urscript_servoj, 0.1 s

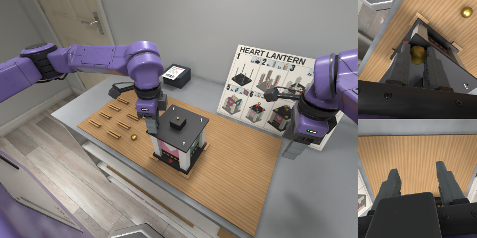R joints 116 57 59 90 74 98 -103, 543 -348 191, 0 0 -100, -98 -18 0, 56. L joints 83 23 99 105 47 122 156, 416 12 178, -7 1 -100, 89 45 -6, 23. Torso joints 782. Base. Camera 173 -265 580, 55 41 -73, 55 -83 -5
servoj([2.0298, 1.0007, 1.0224, 1.5726, 1.2897, 1.7092, -1.7908]) # right
rq_move(102) # right
servoj([1.4438, 0.4046, 1.7216, 1.8262, 0.8155, 2.1263, 2.7202]) # left
rq_move(192) # left
set_torso([0.782])
set_base([0.000, 0.000, 0.0000])

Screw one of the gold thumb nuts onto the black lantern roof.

servoj([1.5135, 0.4101, 1.6515, 1.8233, 0.9179, 2.0415, 2.1877]) # left
rq_move(254) # left
set_base([0.000, 0.000, -0.0001])
